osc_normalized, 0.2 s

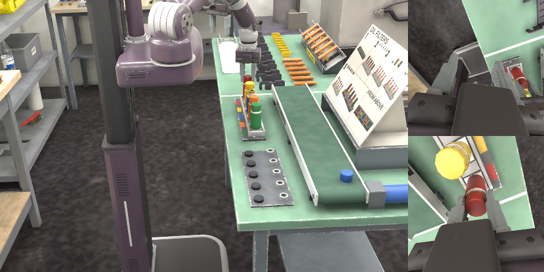R 337 259 975, 0 -1 -100, -96 28 0, 33. L 244 477 1111, 0 0 -100, 84 -55 0, 57. Base. Camera 112 -1519 1683, 2 88 -47, 100 -4 -4

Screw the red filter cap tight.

[-0.001, 0.003, 0.000, -0.003, -0.006, -0.007, -0.03, 0.000, 0.000, 0.000, 0.000, 0.000, 0.000, -0.21, 0.000, 0.000, 0.000]
